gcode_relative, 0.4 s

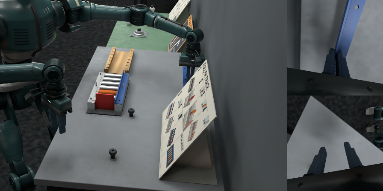R 520 -168 123, 0 0 -100, -100 0 0, 40. L 519 540 76, 0 0 -100, -76 -65 0, 4. Base. Camera 1458 -749 858, -60 63 -49, 70 71 5

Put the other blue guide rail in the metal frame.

T2 G91 G1 X-21.6 Y-27.4 Z33.6 A0.0 B0.0 C0.0 S0.0
